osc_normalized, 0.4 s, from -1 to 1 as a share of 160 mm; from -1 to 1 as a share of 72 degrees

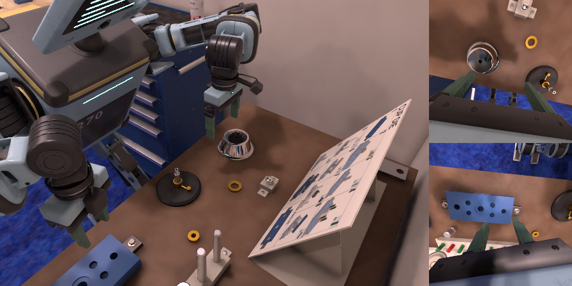R 462 -292 141, 0 0 -100, -29 96 0, 50. L 470 133 131, 0 0 -100, 0 -100 0, 106. Base. Camera 836 -423 638, -44 61 -66, 81 58 0

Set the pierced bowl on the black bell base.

[0.000, 0.000, 0.000, 0.000, 0.000, 0.000, 0.08, 0.043, 0.331, -0.093, 0.000, 0.000, 0.000, -0.92, 0.000, 0.000, 0.000]
